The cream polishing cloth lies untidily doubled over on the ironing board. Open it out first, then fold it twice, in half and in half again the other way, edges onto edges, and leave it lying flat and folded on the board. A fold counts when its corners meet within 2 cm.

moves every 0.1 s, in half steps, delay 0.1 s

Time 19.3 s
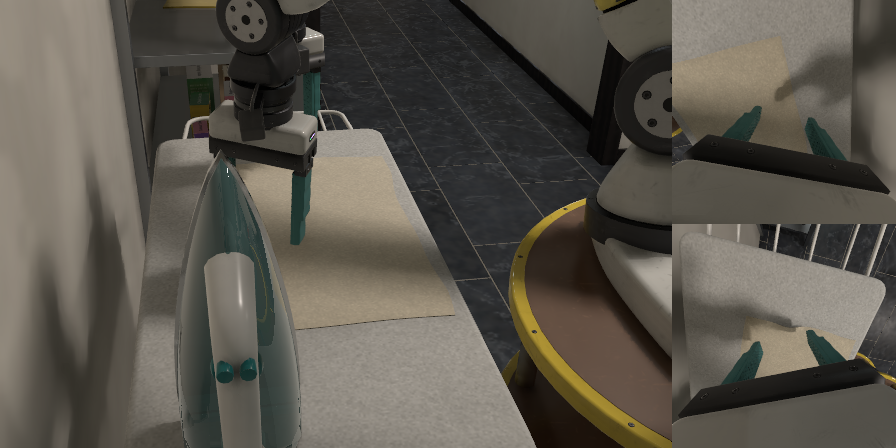C531 R477618511500600500585500552076e546499488 L475618440496600506404494526076e547504405

R469498487500534500500 L516500424496468495500
R471500488500532500500 L513502427496470495500
R474500489501528502500 L513500435497472497500
R481498493501520502500 L510500453497480499500
R490498495500512500500 L507500468497488499500
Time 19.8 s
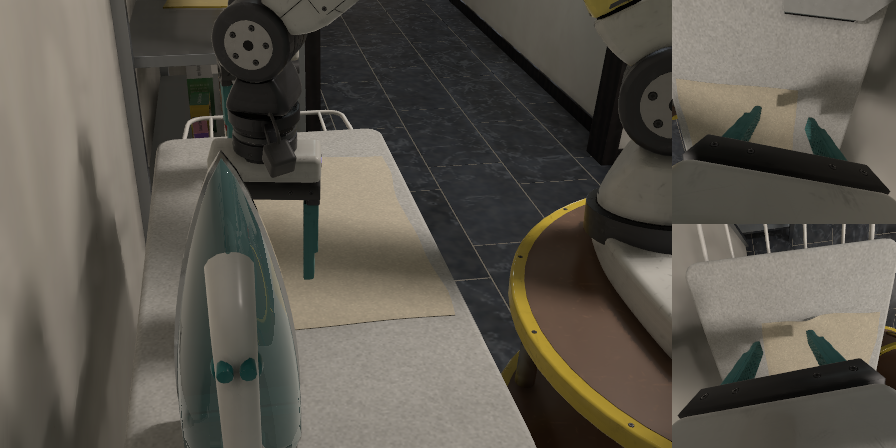C531 R468619508500600500597500524076e539502485 L478618420499600502400499496076e550500399

R494498495500508500500 L506500479497490499500
R496498495501506502500 L503498484497492499500
R497498497501504502500 L504498486
R497498497500504500500 L504500486500496500500
R499498496500504500500
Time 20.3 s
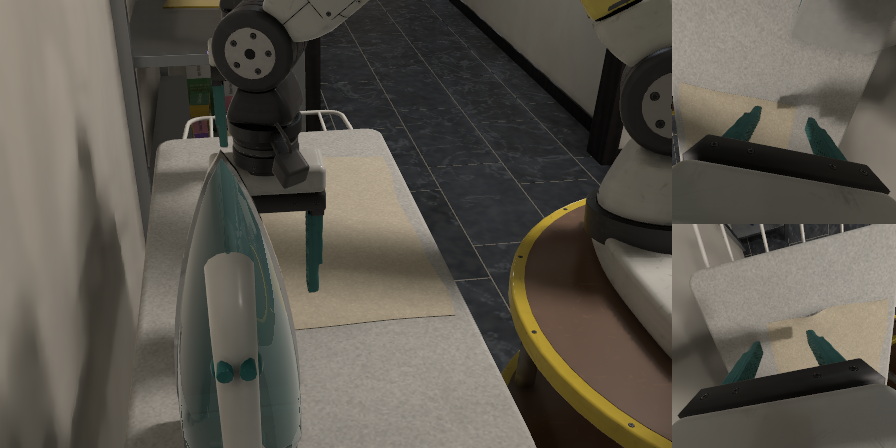C531 R466619507500600500599500516076e538503484 L479619414500600500401500488076e550499398

hold
hold
hold
hold
R501510504 L503512501
R500526506 L501526504
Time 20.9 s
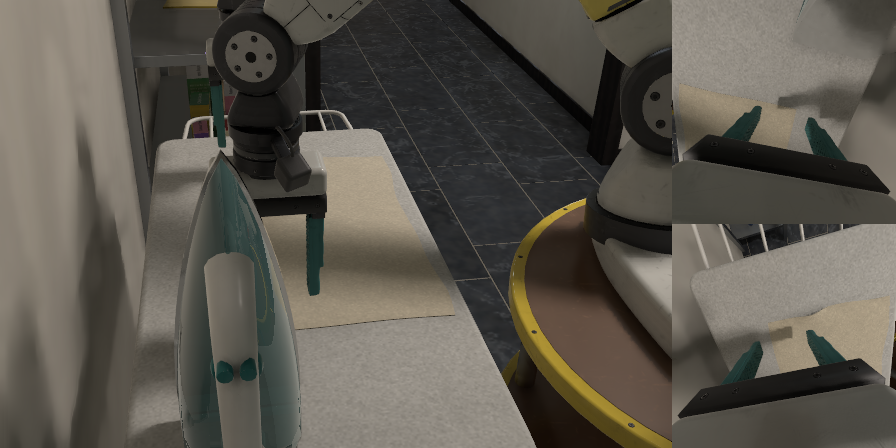C531 R466619507500600500599500514076e537503484 L479619413499600500401500486076e550499398

R500538508501500497500 L500536506499500498500
R502538508 L500540508
R502530506 L500532506
R501522504 L503522501
R502516499 L504518499
